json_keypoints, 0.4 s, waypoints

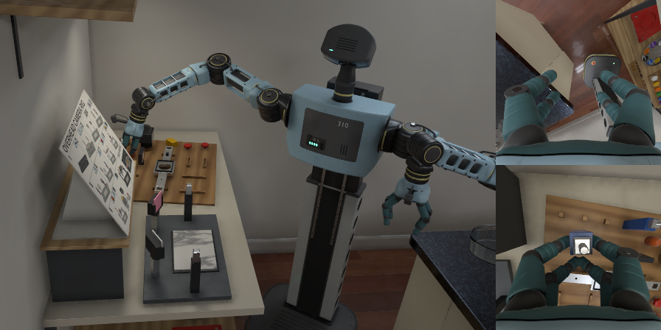R 256 -726 165, 14 -26 -96, -78 -62 5, 19, tips 19 -15 129, 19 20 131, -19 5 130, -19 -4 131. L 361 299 300, 0 0 -100, 0 -100 0, 60, tips 19 38 131, 19 -38 131, -19 -37 131, -19 38 131. Base. Camera 1510 353 978, -81 -37 -46, -46 89 9
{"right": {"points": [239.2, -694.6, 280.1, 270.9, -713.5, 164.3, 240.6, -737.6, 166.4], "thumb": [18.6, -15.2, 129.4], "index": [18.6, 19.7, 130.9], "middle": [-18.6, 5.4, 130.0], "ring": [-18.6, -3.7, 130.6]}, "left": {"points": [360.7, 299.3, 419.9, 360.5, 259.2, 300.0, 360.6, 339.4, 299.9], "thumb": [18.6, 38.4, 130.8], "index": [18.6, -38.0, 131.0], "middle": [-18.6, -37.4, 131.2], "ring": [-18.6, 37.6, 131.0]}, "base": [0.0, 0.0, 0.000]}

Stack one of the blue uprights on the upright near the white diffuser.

{"right": {"points": [243.1, -566.1, 333.3, 276.2, -573.8, 217.6, 266.7, -595.9, 218.9], "thumb": [18.5, 12.2, 114.0], "index": [18.6, -25.3, 99.9], "middle": [-18.6, -32.9, 96.0], "ring": [-18.6, 36.2, 94.3]}, "left": {"points": [360.7, 299.9, 419.9, 360.7, 259.6, 299.9, 360.7, 339.9, 299.8], "thumb": [18.6, 38.7, 130.8], "index": [18.6, -37.3, 130.5], "middle": [-18.6, -37.7, 131.2], "ring": [-18.6, 38.0, 131.0]}}
